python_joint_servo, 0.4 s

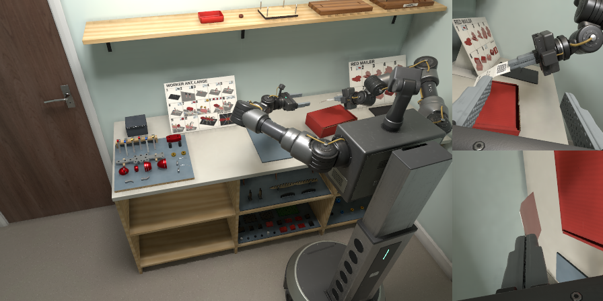R joints 107 36 -114 124 -51 -55 67, 618 -194 1030, 86 13 -50, -49 -8 -87, 0. L joints 95 34 -124 89 30 36 -86, 590 40 1088, -1 -100 -5, -100 1 1, 80. Torso joints 715. Base. Camera -688 886 2037, 71 -23 -66, -31 -95 0
right.servo_j([1.864, 0.635, -1.996, 2.171, -0.895, -0.955, 1.175])
right.gripper.move(0.000)
left.servo_j([1.667, 0.593, -2.158, 1.548, 0.531, 0.628, -1.493])
left.gripper.move(0.080)
torso.move(0.715)
base.move(0.000, 0.000, 0.000)

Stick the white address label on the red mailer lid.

right.servo_j([1.804, 0.676, -2.000, 2.165, -0.804, -1.014, 1.070])
left.servo_j([1.667, 0.593, -2.158, 1.549, 0.530, 0.628, -1.493])
base.move(0.000, 0.000, -0.001)
